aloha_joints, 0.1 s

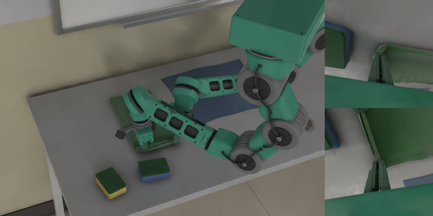R joints -55 -16 46 72 135 119 148, 287 134 14, 12 3 -99, 71 -70 6, 4. L joints 1 -31 47 88 56 -132 -86, 364 215 15, -2 -12 -99, 71 -70 7, 3. Torso joints 264. Base. Camera -250 1357 1356, 32 -67 -66, -89 -46 3
[0.023, -0.549, 0.818, 1.541, 0.976, -2.312, -1.494, 0.03, -0.951, -0.279, 0.803, 1.265, 2.353, 2.082, 2.581, 0.04, 0.264, 0.000, 0.000, 0.000]

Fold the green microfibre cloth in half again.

[-0.029, -0.505, 0.914, 1.463, 1.053, -2.431, -1.352, 0.00, -0.888, -0.299, 0.870, 1.286, 2.321, 2.181, 2.461, 0.00, 0.264, 0.000, 0.000, 0.000]
